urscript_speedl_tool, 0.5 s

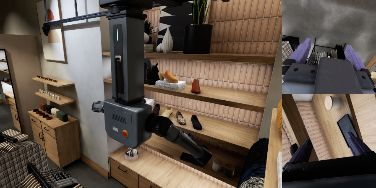R 450 826 1338, 72 63 29, -52 77 -36, 94. L -141 889 1508, 0 100 0, 76 0 -64, 94. Base. Camera 1131, 0 27 96, 100 0 0

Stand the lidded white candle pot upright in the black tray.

speedl(in_tool([0.076, -0.028, 0.026, 0.29, -0.01, -0.65]), a=5) # right
rq_move(0) # right
speedl(in_tool([0.000, 0.000, 0.000, 0.00, 0.00, 0.00]), a=5) # left
rq_move(0) # left
set_base([0.000, 0.000, 0.000])
